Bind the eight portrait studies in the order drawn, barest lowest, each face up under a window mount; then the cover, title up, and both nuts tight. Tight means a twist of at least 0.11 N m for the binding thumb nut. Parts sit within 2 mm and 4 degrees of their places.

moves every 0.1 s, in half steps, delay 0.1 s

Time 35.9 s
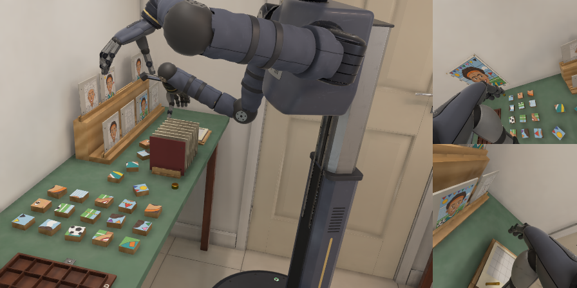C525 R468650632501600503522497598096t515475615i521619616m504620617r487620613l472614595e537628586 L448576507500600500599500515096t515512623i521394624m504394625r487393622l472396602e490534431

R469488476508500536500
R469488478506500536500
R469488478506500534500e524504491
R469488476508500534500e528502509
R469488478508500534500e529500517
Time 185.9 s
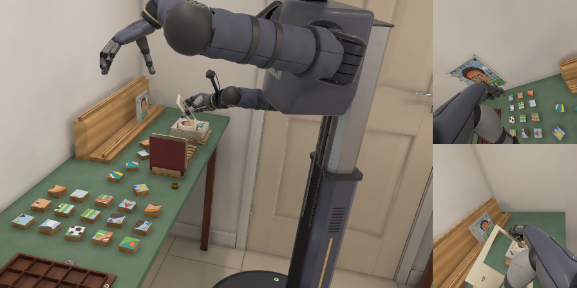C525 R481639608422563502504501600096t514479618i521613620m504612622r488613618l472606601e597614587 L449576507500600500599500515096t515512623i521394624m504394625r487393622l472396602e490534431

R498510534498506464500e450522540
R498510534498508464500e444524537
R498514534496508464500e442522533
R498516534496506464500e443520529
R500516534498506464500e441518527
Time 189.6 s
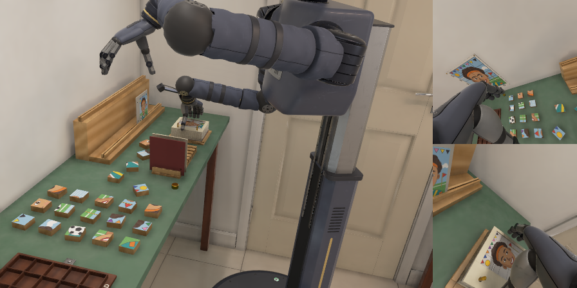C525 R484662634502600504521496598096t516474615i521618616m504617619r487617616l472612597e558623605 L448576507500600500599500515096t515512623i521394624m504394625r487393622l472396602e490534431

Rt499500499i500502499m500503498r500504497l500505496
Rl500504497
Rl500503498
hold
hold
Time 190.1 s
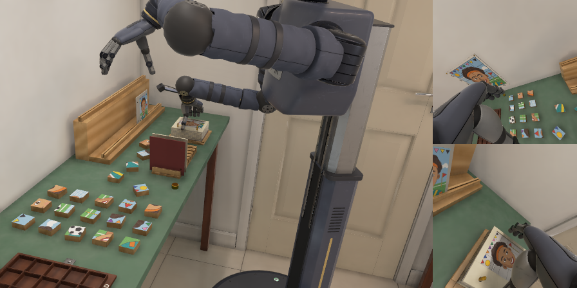C525 R484662634502600504521496598096t515474615i521620615m504621616r487621613l472617593e558623605 L448576507500600500599500515096t515512623i521394624m504394625r487393622l472396602e490534431

R500480500
R498462500502500502500t500497499i500502499m500501499r500501499l500501499e497494512
R490458502504500510500e499494512
R484466505503500518500i500502499m500502499r500501499l500502499
R478480509505500524500t500499499r500501499
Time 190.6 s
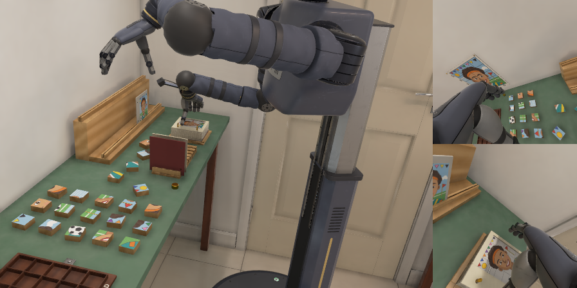C525 R482655634497600505521496598096t515472614i521622614m504622615r487622612l471618591e558622607 L448576507500600500599500515096t515512623i521394624m504394625r487393622l472396602e490534431

R472494509507500530500
R468498508506500534500
R467498510508500534500
R470500509508500534500
R470500509506500534500e518500491
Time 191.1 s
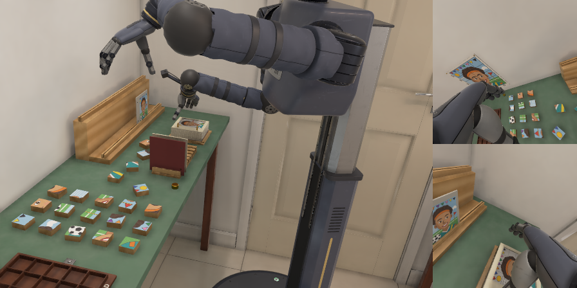C525 R473653637469594511522496597096t515472613i521622614m504623615r487623611l472618592e563623603 L448576507500600500599500515096t515512623i521394624m504394625r487393622l472396602e490534431

R468500508506500534500
R467498510508500534500
R470498509508500534500
R468498508508502534500
R467498510506502534500
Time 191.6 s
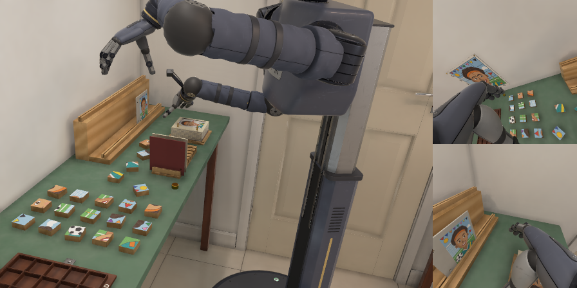C525 R463652640441579517523497597096t515472613i521622614m504623615r487623611l472618592e566624599 L448576507500600500599500515096t515512623i521394624m504394625r487393622l472396602e490534431

R465498512506500534500e498504490
R465498512508500534500e497504488
R465498510508500534500e491508482
R468502508508500532500
R467502510506500532500
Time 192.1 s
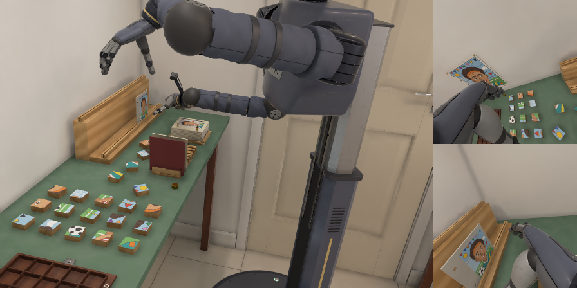C525 R452651643419554522524498597096t515472613i521622614m504623615r487623611l472618592e564626594 L449576507500600500599500515096t515512623i521394624m504394625r487393622l472396602e490534431

R465502510506500534500
R466506508506500534500
R472508507507500528500e471508479
R480506505505502520500e476504491
R488502503501502512500e486502495
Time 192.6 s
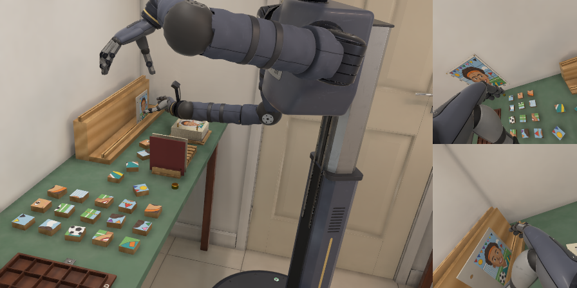C525 R443651646407528524525499597096t515472613i521622614m504623615r487623611l472618592e557628588 L448576507500600500599500515096t515512623i521394624m504394625r487393622l472396602e490534431

hold
hold
R502498500500500500500
R498500500
R486502503
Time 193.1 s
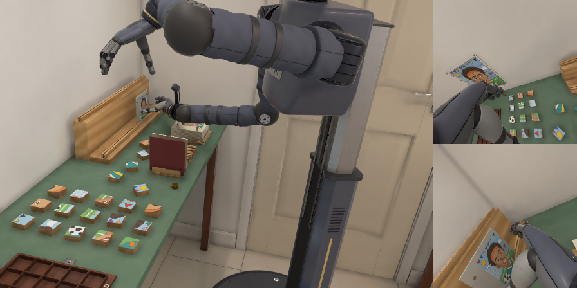C525 R442651646406525524525500597096t515472613i521622614m504623615r487623611l472618592e556628588 L449576507500600500599500515096t515512623i521394624m504394625r487393622l472396602e490534431

R472504507
R468506508
R468506508
R474504507
R482502503
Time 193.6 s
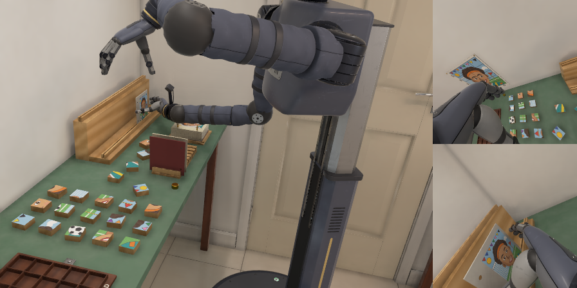C525 R435652648406524524525500597096t515472613i521622614m504623615r487623611l472618592e547628589 L448576507500600500599500515096t515512623i521394624m504394625r487393622l472396602e490534431

R490500502
hold
hold
Rt501504503i500494504m500495504r500496503l500495504
Rt501505503i500493504r500495504l500495505
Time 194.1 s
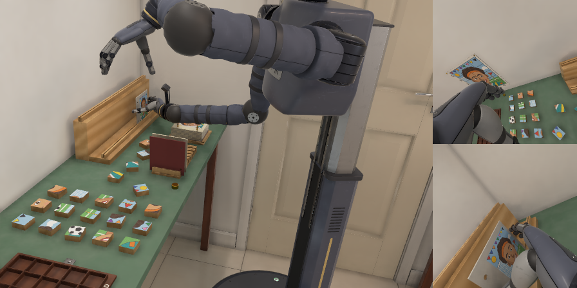C525 R433653648406525524525500597096t515472614i521621615m504622616r487622612l472616593e546628590 L448576507500600500599500515096t515512623i521394624m504394625r487393622l472396602e490534431

Ri500493504m500494504l500495504
Rt500502501i500495503m500494503r500495503l500493505
Rt500497498i500501500m500494504r500495503l500496503
Rm500495503r500495503l500495503
Rm500495503r500496503l500495503
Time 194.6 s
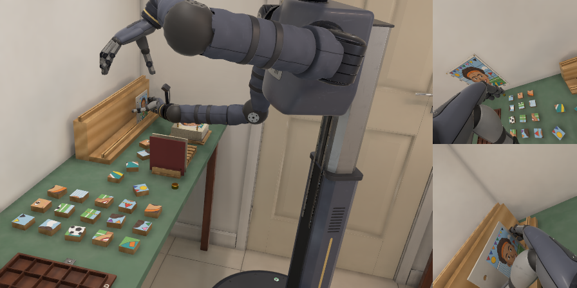C525 R433653648406525524525500597096t515473614i521617618m504613622r487614617l472607600e546628590 L449576507500600500599500515096t515512623i521394624m504394625r487393622l472396602e490534431

Rt499500500i500498501m500499500r500495503l500497502
Rt500505503i500496502m500499500r500495503l500501500
Rt500508504i500494503m500499500r500498501
Rt500510504i500494502m500497500r500497501
R500500500r500496501
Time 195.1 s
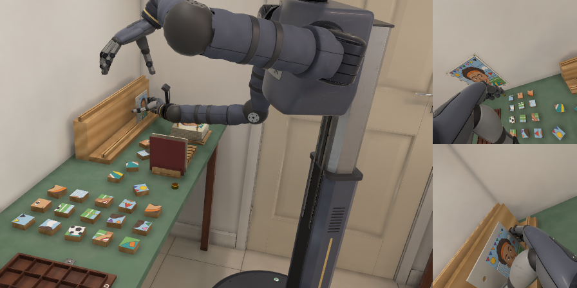C525 R433653648406525524525500597096t515478617i521614619m504611623r487612619l472606601e546628589 L449576507500600500599500515096t515512623i521394624m504394625r487393622l472396602e490534431

Rt500507502i500492503m500494501r500495502l500498501
Rt499505502m500494502
Rt498505502
Rr501494502
hold
R502498498502500504500e501502488
R506492498502500506500e503504478
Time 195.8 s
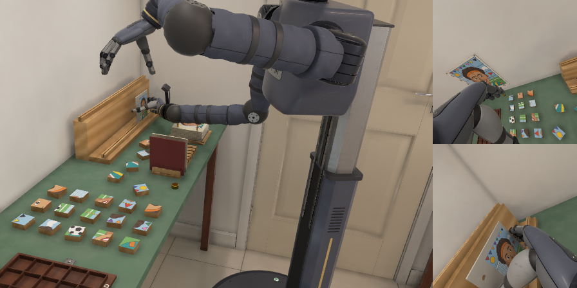C525 R433652648406524524525499597096t516479618i521614619m504610623r488612620l472604602e546628589 L449576507500600500599500515096t515512623i521394624m504394625r487393622l472396602e490534431

R506480498t497505501r500494502e505504480
R506468498
R510468496
R520472497
R532474494498500494500
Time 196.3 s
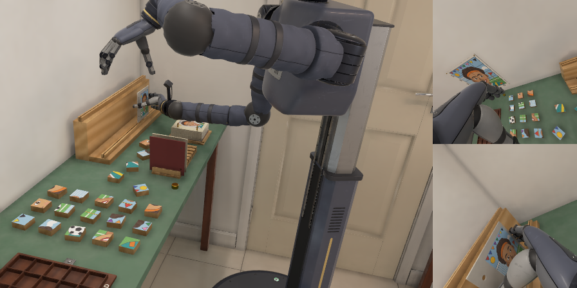C525 R435646647406522524525500597096t516479618i521613619m504610623r487611620l472604602e549629586 L448576507500600500599500515096t515512623i521394624m504394625r487393622l472396602e490534431

R543476490497500486500
R543482490495500476500
R539490490493500470500e540488540
R535494490492500466500e532486548
R533496490492500466500t497503501i500492503e522488537
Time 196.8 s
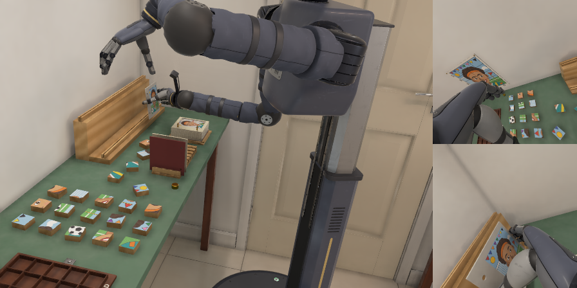C525 R446642645412541523525499597096t516479618i521613619m504610623r487611620l472604602e560627592 L449576507500600500599500515096t515512623i521394624m504394625r487393622l472396602e490534431

R533496490492498466500
R533494490492498464500
R533494490494500464500
R530496491494500466500
R530500491492500466500
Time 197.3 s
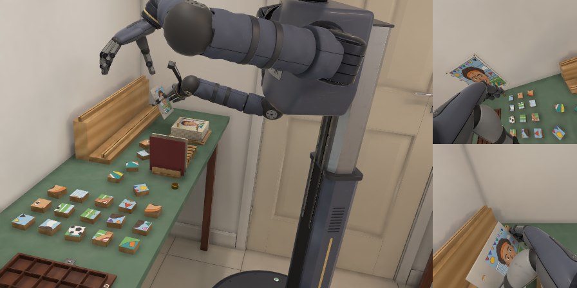C525 R456642642430569519524498597096t515478618i521613620m504610623r487611620l472604602e562625598 L449576507500600500599500515096t515512623i521394624m504394625r487393622l472396602e490534431

R532502492492500464500e487494523
R533504490492500464500e485494523
R531506489492500466500e483494519
R530510491492500466500
R530512491492500464500
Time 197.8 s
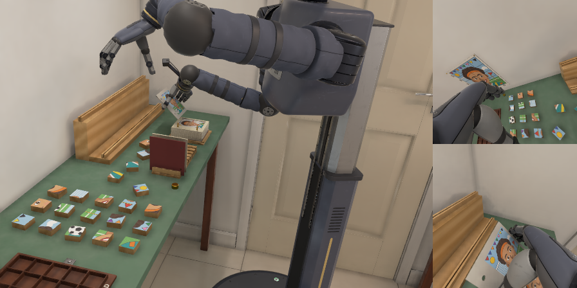C525 R466644639457589513523498597096t515478618i521613620m504610623r487611620l472604602e558624603 L448575507500600500599500515096t515512623i521394624m504394625r487393622l472396602e490534431

R530516491492500464500
R530518491492500464500
R530520491492500466500
R530520491492500466500
R532520492492500464500
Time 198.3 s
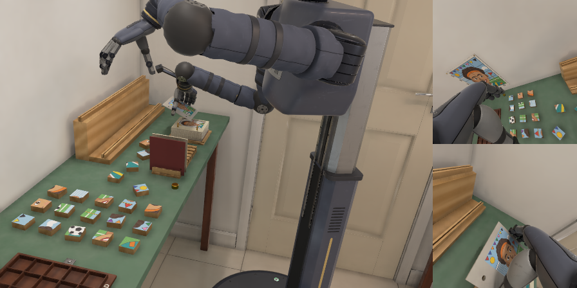C525 R476649636489599505523497597096t515478618i521613620m504610623r487611620l472604602e553623605 L448576507500600500599500515096t515512623i521394624m504394625r487393622l472396602e490534431

R530518491494500466500
R526520493493500470500r501493502e477514469
R524524493493500472500e475526433
R516524491495500480500e481520443
R508522494498500490500e491510470
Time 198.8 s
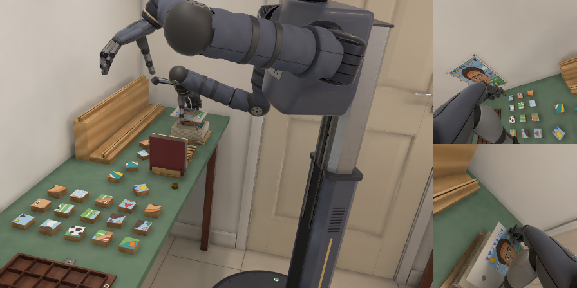C525 R484655634518598499522497598096t515478617i521613620m504609623r488611620l472604602e548626596 L448576507500600500599500515096t515512623i521394624m504394625r487393622l472396602e490534431

R504514500500500496500e499504486
hold
hold
hold
R500498498
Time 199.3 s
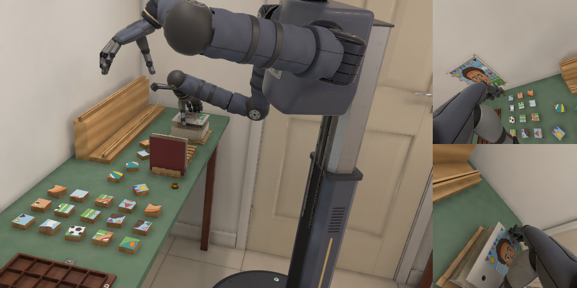C525 R485658634521598498522497598096t515478617i521613620m504609623r488611620l472604602e547627595 L449576507500600500599500515096t515512623i521394624m504394625r487393622l472396602e490534431

hold
R500502500
R500506502500498500500e500504490
R500510500e501506482
R500512498500498502500e501506478
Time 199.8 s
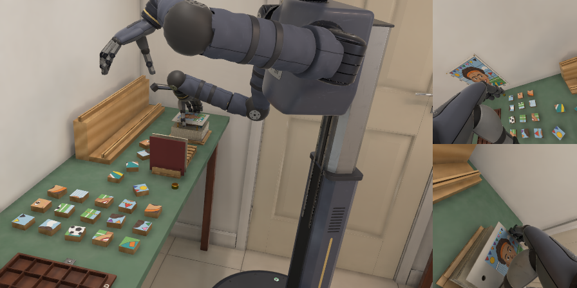C525 R485659634521598499521497598096t515478617i521613620m504609623r488611620l472604602e548627593 L449576507500600500599500515096t515512623i521394624m504394625r487393622l472396602e490534431

R500512500e501504484
R500512500
R500508500
hold
hold
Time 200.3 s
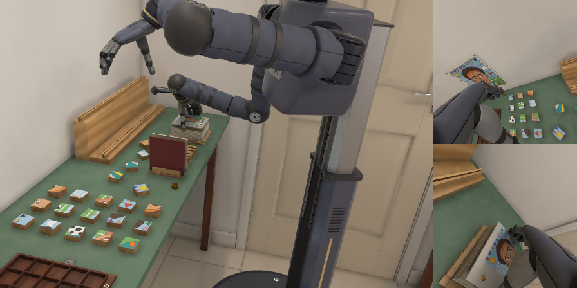C525 R485661634520598499520497598096t515478617i521613620m504609623r488611620l472604602e548628590 L448576507500600500599500515096t515512623i521394624m504394625r487393622l472396602e490534431

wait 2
R500500500t502503502i501494503m500497501r500495502
Rt499501501i500498501m500499501r500498501
Rt499500500i500501500m500501500r500501499l500501499
Rt499497498i499504497m500503498r500504498l500502498
Rt499496498i500505497m500504497r500505497l500504498
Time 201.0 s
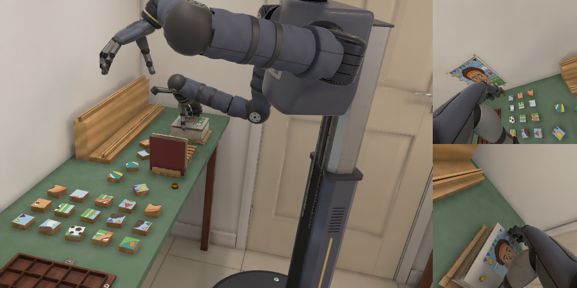C525 R485661634520598499520497598096t515478618i521613620m504610624r487611620l472604602e548628590 L448576507500600500599500515096t515512623i521394624m504394625r487393622l472396602e490534431

Rt500495497i500505496m500505497r500505497l500505497
Rt498497498i500504497m500509494r500508494l500510493
Ri500503498r500507495l500508493
Rt500500499
Rm500502499
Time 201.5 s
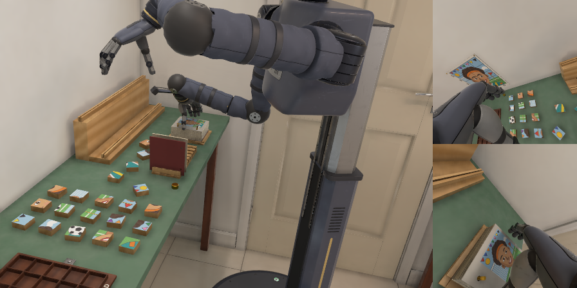C525 R485661634520598499520497598096t514473615i521619615m504620617r487621613l472614595e548628590 L448576507500600500599500515096t515512623i521394624m504394625r487393622l472396602e490534431

Rl499504497
hold
hold
R500480498i500501500l500501499
R500460496502500504500t500499500i500502499m500501499r500501499l500501499
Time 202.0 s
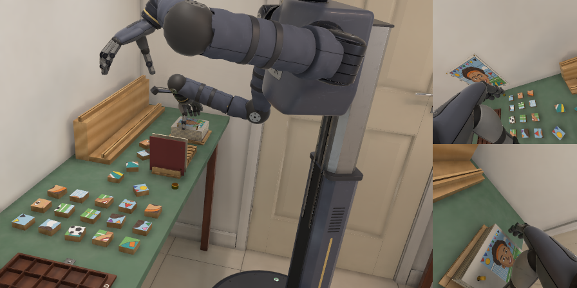C525 R485660634520598499520497598096t515473614i521620615m504621616r487621613l471617592e548628591 L448576507500600500599500515096t515512623i521394624m504394625r487393622l472396602e490534431

R501456488501498512500t500499499l500501499
R503466480501496520500t500498499i500501499m500502499r500501499l500502498
R501478472503496528500i500501499m500501499r500501499l500501499
R502488466502496534500t500498499
R502492466504494536500e562500467
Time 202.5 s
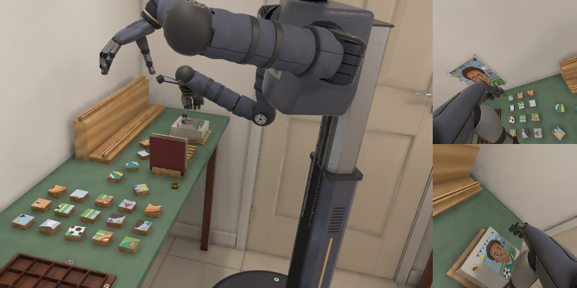C525 R484652628499600501517499598096t515471613i521622614m504622615r487623611l471619590e556629585 L448576507500600500599500515096t515512623i521394624m504394625r487393622l472396602e490534431

R502492466504494536500e569494483
R502492466502494536500e572488497
R502494466502494536500e574482504
R500494466502494536500e574478508
R500494466502496536500e572474511
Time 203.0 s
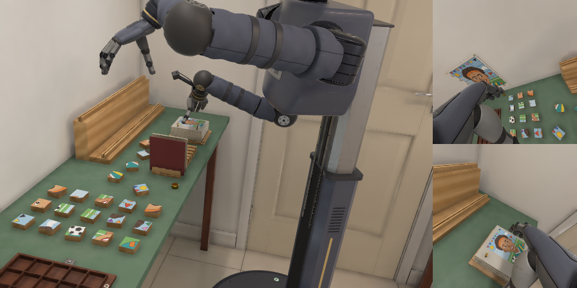C525 R483650619465594503512501599096t515471613i521622614m504622615r487623611l471619590e575625584 L449576507500600500599500515096t515512623i521394624m504394625r487393622l472396602e490534431

R502494466502496536500e569470513
R502494466504494536500e567468513
R500496468504494536500e561466515
R500496468502494538500e553468515
R500498466502494538500e545470512
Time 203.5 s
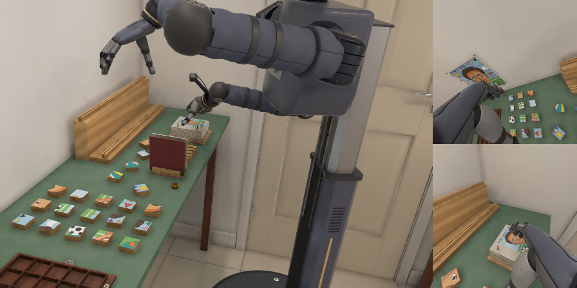C525 R482648609435576503506501600096t515471613i521622614m504622615r487623611l471619590e592617588 L449576507500600500599500515096t515512623i521394624m504394625r487393622l472396602e490534431

R500498466502494536500e538472510
R498498466502494536500e530476507
R498500466502494536500e522482507
R498502468502492534500e515486513
R498504468500488532500e509486522
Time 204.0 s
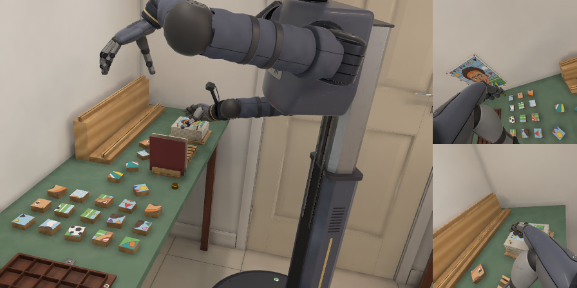C525 R480646600414551500500499600096t515471613i521622614m504622615r487623611l471619590e599611590 L449576507500600500599500515096t515512623i521394624m504394625r487393622l472396602e490534431

R498504468497480524500e508484532
R497502470495472518500e508480536
R495502472493468512500e508478532
R493504472492466510500e516484503
R491504472492466510500e527498437
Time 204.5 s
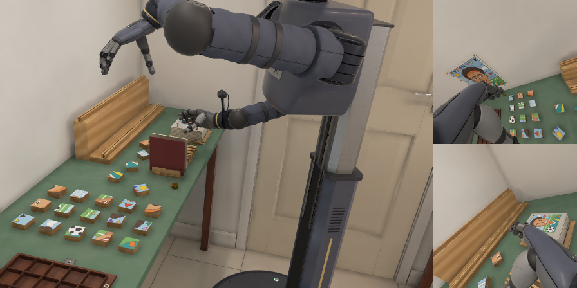C525 R479647590410535475474503597096t515471613i521622614m504623615r487623611l471619590e602607596 L448575507500600500599500515096t515512623i521394624m504394625r487393622l472396602e490534431

R493504474494466508500e526514367
R497504476496470506500e508520328
R503506484498482504500e494514374
R502502494e495504446
R500500502500498500500e499500488
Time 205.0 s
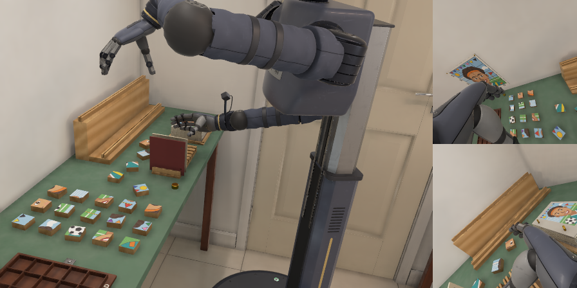C525 R478648584416530455454504589096t515471613i521622614m504623615r487623611l471619590e604610567 L448576506500600500599500515096t515512623i521394624m504394625r487393622l472396602e490534431

R500500502e500500498
hold
hold
hold
hold
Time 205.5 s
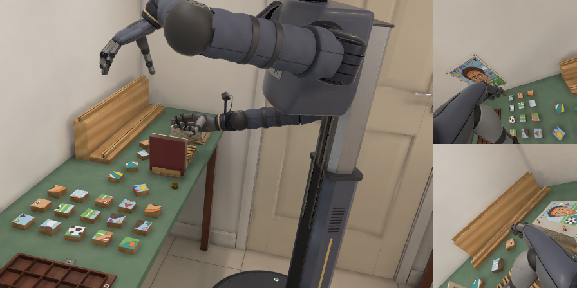C525 R478648584416530455454505589096t515471613i521622614m504623615r487623611l471619590e604610567 L449576507500600500599500515096t515512623i521394624m504394625r487393622l472396602e490534431

R500500502
Re503498512
hold
hold
hold
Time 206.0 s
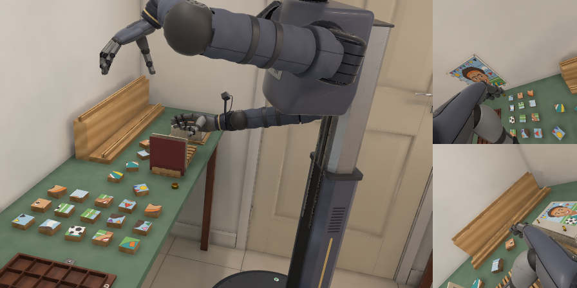C525 R478648585416530455454505589096t515471613i521622614m504623615r487623611l471619590e604610569 L449576507500600500599500515096t515512623i521394624m504394625r487393622l472396602e490534431

Re502500508
hold
hold
hold
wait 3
R498502494498494502500e501496524
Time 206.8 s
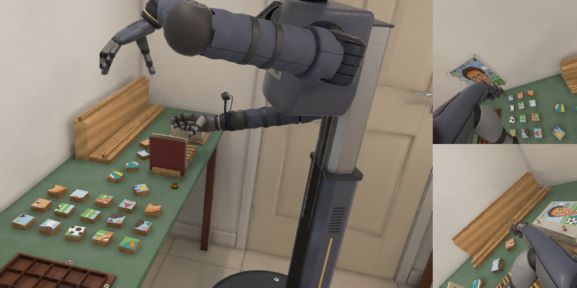C525 R478648584416530455454505589096t515471613i521622614m504623615r487623611l471619590e604610570 L448576507500600500599500515096t515512623i521394624m504394625r487393622l472396602e490534431

R497504488496484504500e500498550
R495506480496476506500e496496574
R493508476496470508500
R493508474494466510500
R493508476494468508500
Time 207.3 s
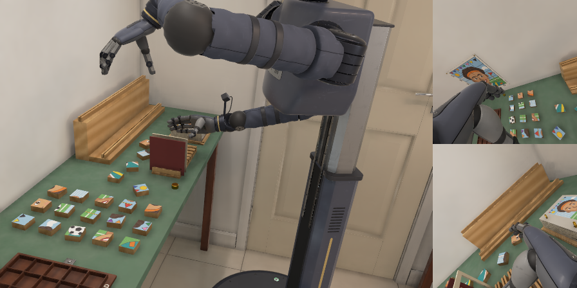C525 R477649579425525439438505578096t515471613i521622614m504623615r487623611l471619590e602609587 L449576507500600500599500515096t515512623i521394624m504394625r487393622l472396602e490534431

R493506476494468506500
R493506474494470506500
R491506474494470508500
R491506474496470508500
R491508474496470506500
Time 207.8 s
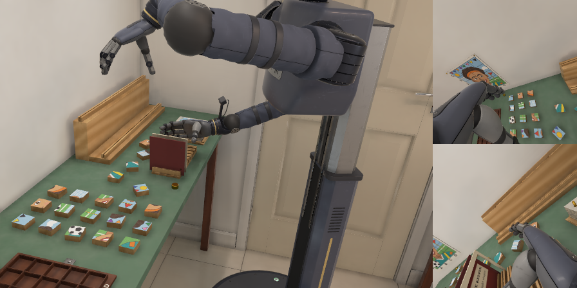C525 R476650571444516419418504557096t515471613i521622614m504623615r487623611l471619590e592609606 L449576507500600500599500515096t515512623i521394624m504394625r487393622l472396602e490534431

R491508474494470506500
R491506474494468508500
R493506476496470508500
R493506480496476506500
R495504484496480504500
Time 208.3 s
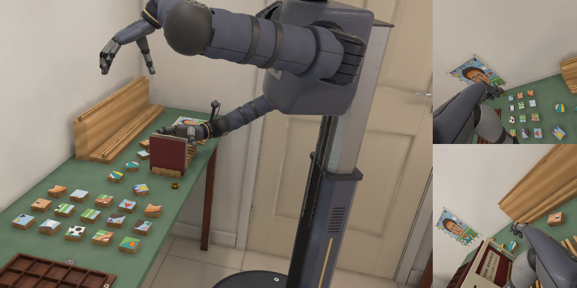C525 R475652564468509406405501532096t515471613i521622614m504623615r487623611l471619590e578610618 L448576507500600500599500515096t515512623i521394624m504394625r487393622l472396602e490534431

R498502490
hold
hold
hold
R497504484
